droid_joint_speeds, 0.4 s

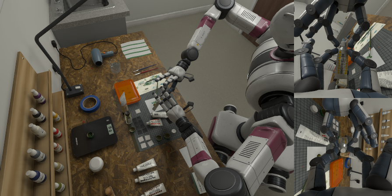R joints 131 16 60 105 158 -5 133, 592 173 154, 19 89 -42, 23 38 90, 20, tips 0 -20 145, 23 102 129, 0 18 146, -23 102 129. L joints 138 70 24 134 -71 48 -8, 590 201 143, 81 -59 3, -25 -38 -89, 22, tips 0 21 145, 23 -78 145, 0 -19 146, -23 -88 141. Torso joints 89. Camera 439 703 842, 26 -53 -80, -90 -43 -1

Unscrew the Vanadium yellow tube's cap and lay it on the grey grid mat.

[0.01, 0.00, -0.01, 0.00, 0.01, 0.00, 0.00, 0.91, 0.000, 0.011, 0.000, 0.000, 0.001, -0.003, 0.000, -0.011, -0.001, 0.000, 0.003, -0.001, 0.00, 0.00, 0.00, 0.00, 0.00, 0.00, 0.00, 0.95, 0.000, 0.000, 0.000, 0.000, 0.000, 0.000, 0.000, 0.000, 0.000, 0.000, 0.000, 0.000, 0.000]
